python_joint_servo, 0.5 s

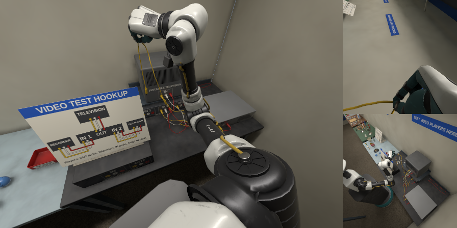R joints 54 31 129 46 -87 -27, 531 -260 551, 84 -12 -53, 43 75 50, 0, tips 13 39 123, 18 46 124, 7 45 62, -10 43 56, -22 42 51. Torso joints 367. Base. Head -38 45. Camera 68 -54 669, 53 -43 -73, -62 -79 1
arm.servo_j([0.938, 0.541, 2.245, 0.806, -1.521, -0.476])
arm.gripper.move(0.000)
arm.move_thumb(0.013, 0.039, 0.123)
arm.move_index(0.018, 0.046, 0.124)
arm.move_middle(0.007, 0.045, 0.062)
arm.move_ring(-0.010, 0.043, 0.056)
arm.move_little(-0.022, 0.042, 0.051)
torso.move(0.367)
base.move(0.000, 0.000, 0.000)
head.move(-0.667, 0.790)

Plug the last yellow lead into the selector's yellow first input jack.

arm.servo_j([0.964, 0.532, 2.245, 0.811, -1.496, -0.478])
arm.move_thumb(0.017, 0.053, 0.118)
arm.move_index(0.020, 0.033, 0.117)
arm.move_middle(0.007, 0.044, 0.063)
arm.move_ring(-0.010, 0.044, 0.055)
